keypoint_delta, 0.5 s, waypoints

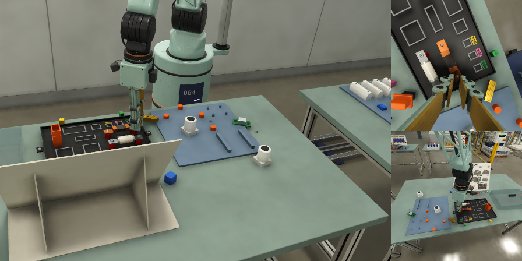R -130 761 1150, 0 100 0, 17 0 99, 16. Base. Camera 1617, 5 56 83, 100 -10 0

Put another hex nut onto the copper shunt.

R546454520505500494494500504
